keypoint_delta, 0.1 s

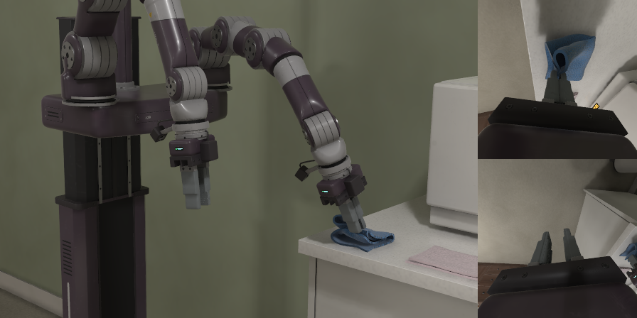R -74 389 1455, 10 99 -9, 46 3 89, 26. L 253 474 1588, 37 92 9, 69 -34 64, 5. Camera 1434, 0 21 98, 100 -1 0

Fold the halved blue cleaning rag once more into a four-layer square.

R500500500 L510498509487508489477506480
